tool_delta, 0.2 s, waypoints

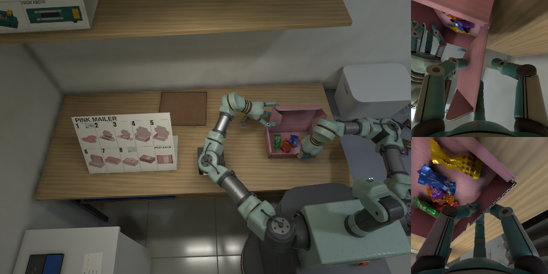R 406 1148 560, -11 99 4, 10 5 -99, 0, tips 0 -8 145, 4 5 145, -5 4 145. L 280 1053 720, 87 50 3, -39 63 67, 52, tips 0 34 146, 29 -16 146, -30 -17 147. Base. Camera 1192, -3 86 50, 100 4 0

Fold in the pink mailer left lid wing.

R501501510499501500539t500527481i468480468m532480468 L519509471498498484499t500500499i498501500m501499499 B500500500
